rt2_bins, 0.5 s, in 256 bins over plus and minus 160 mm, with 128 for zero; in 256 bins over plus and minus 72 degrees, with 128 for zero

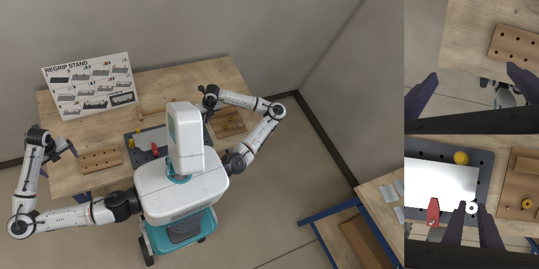R 377 -284 116, 0 -1 -100, -5 -100 1, 22. L 354 422 169, 0 0 -100, 35 -94 0, 128. Base. Camera -234 197 1328, 39 -32 -87, -40 -90 15

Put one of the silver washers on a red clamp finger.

0 114 205 129 128 128 128 220 128 128 128 128 128 128 0 128 128 128
